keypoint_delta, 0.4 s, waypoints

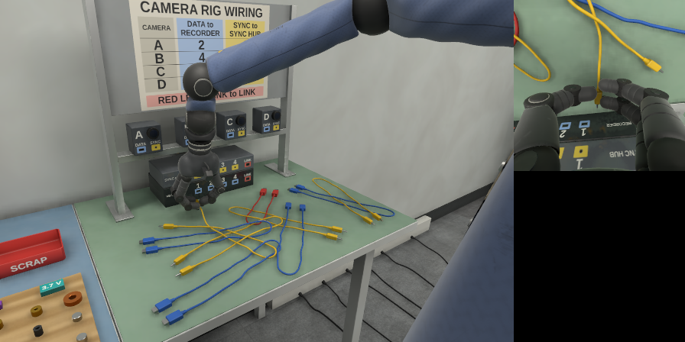R -164 462 865, -10 99 13, -91 -4 -41, 3, tips 0 -15 159, 15 8 160, -15 12 160. Base. Camera 1296, 1 38 93, 100 -2 0

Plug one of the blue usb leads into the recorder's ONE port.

R500497500497500497505500500t500515490i500487492m500488493 B500500500
